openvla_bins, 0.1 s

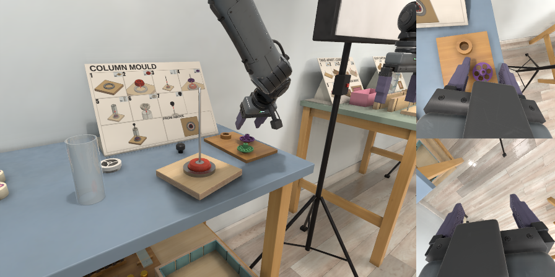R 535 -115 698, -1 94 35, 98 -6 18, 94. L 135 -51 830, -19 48 86, 96 -8 25, 60. Base. Camera 320, 1 -94 -35

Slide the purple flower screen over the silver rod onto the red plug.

128 128 128 128 128 128 255 128 131 129 128 128 128 162 128 128 128
